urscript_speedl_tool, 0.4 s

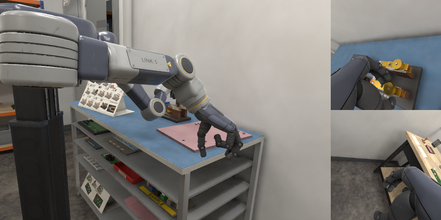R 143 253 553, 1 100 0, 100 -1 -3, 49, tips 15 14 125, 24 79 126, 6 78 125, -10 40 66, -21 40 60. L 91 314 1379, 0 100 2, -8 2 -100, 34, tips 15 -23 124, 24 -71 126, 6 -72 125, -10 -41 66, -21 -40 59. Base. Camera 428, 1 25 97, 100 -4 0

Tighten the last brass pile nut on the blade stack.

speedl(in_tool([0.000, 0.000, 0.000, 0.00, 0.00, 0.00]), a=5) # right
rq_move(124) # right
set_thumb([0.000, 0.000, 0.000]) # right
set_index([0.000, 0.000, 0.000]) # right
set_middle([0.000, 0.000, 0.000]) # right
set_ring([0.000, 0.000, 0.000]) # right
set_little([0.000, 0.000, 0.000]) # right
speedl(in_tool([0.002, 0.000, 0.000, 0.00, 0.00, 0.25]), a=5) # left
rq_move(203) # left
set_thumb([0.000, -0.018, 0.001]) # left
set_index([0.000, 0.016, 0.000]) # left
set_middle([0.000, 0.012, 0.000]) # left
set_ring([0.000, 0.000, 0.000]) # left
set_little([0.002, 0.003, 0.003]) # left
set_base([0.000, 0.000, 0.000])
